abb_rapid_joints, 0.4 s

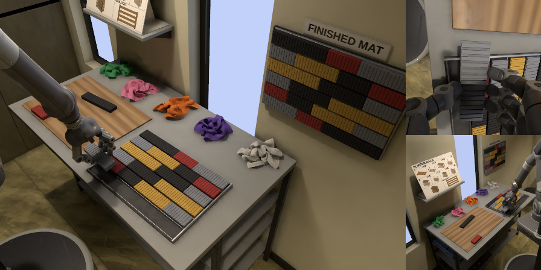R joints 32 15 22 141 0 13 -29, 454 -45 94, 25 6 -97, 94 21 25, 39, tips 0 -32 175, 30 31 178, 0 30 178, -30 30 178. Torso joints 729. Base. Camera 292 -976 955, 42 62 -66, 83 -55 1
MoveAbsJ [31.6,14.7,22.0,141.5,-0.4,13.1,-29.4], vmax, fine, tool0;
g_MoveTo 38.7;
Set_thumb [0.0,-31.8,175.1];
Set_index [30.3,30.5,177.7];
Set_middle [0.0,30.2,178.0];
Set_ring [-30.3,30.0,177.6];
Set_torso [729.4];
Set_base [0.0,0.0,0.0];

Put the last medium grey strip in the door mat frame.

MoveAbsJ [45.9,19.9,27.0,141.8,8.5,7.2,-48.6], vmax, fine, tool0;
g_MoveTo 23.7;
Set_thumb [0.0,-9.9,167.9];
Set_index [30.3,18.1,174.6];
Set_middle [0.0,16.9,174.8];
Set_ring [-30.3,18.1,174.0];
Set_torso [730.7];
